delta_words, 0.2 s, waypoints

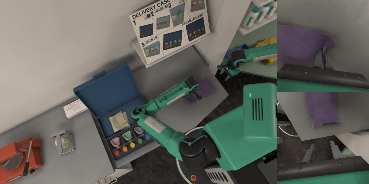R 405 1260 596, -13 99 -6, -43 0 90, 45. L 166 1352 506, -1 100 2, -90 0 -43, 7. Base. Camera 1365, -13 92 37, 99 14 0

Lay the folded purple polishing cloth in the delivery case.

R right 0 L right 1 down 3 away 1 tipaway 0 close 1 B500500500
